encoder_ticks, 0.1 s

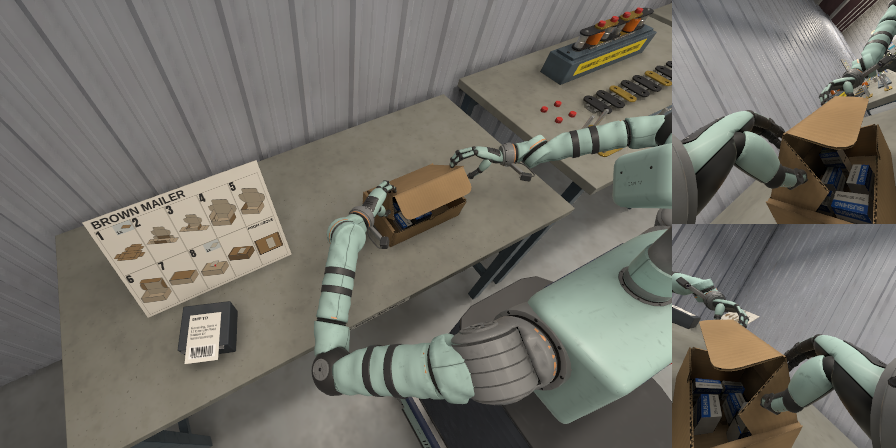R joints 76 74 -91 109 51 21 36, 510 -115 164, 17 68 -71, 57 52 63, 45, tips 12 11 105, 17 69 105, 4 68 106. L joints 29 49 -20 109 108 -40 -12, 506 123 166, 18 -68 -71, -59 51 -63, 44, tips 13 -11 105, 18 -69 106, 3 -67 105. Torso joints 233. Base. Camera 59 495 896, 51 -24 -83, -45 -89 -2
2915,2890,1016,3284,2634,2290,2461,45,12,11,105,17,69,105,4,68,106,2380,2607,1819,3285,3273,1591,1907,44,13,-11,105,18,-69,106,3,-67,105,233,0,0,2048

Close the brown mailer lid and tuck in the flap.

3239,2849,684,3261,2526,2299,2882,19,14,31,101,17,56,103,4,61,104,2520,2722,1700,3275,3288,1506,2243,44,13,-11,105,18,-68,106,3,-67,106,233,0,0,2048
